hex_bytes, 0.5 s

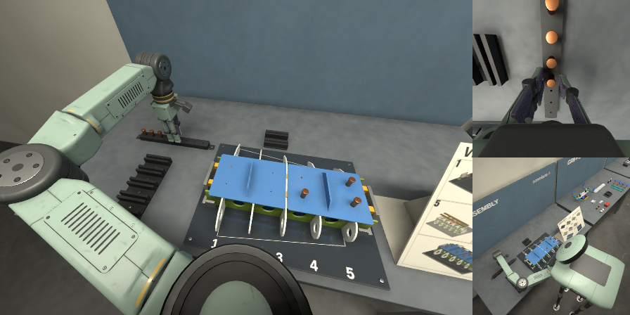R -226 449 510, 0 100 0, 19 0 98, 28. Base. Head 0 49. Camera 482, 0 75 66, 100 0 0

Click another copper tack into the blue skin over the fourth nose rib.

801800805800800800FFF800800800800800
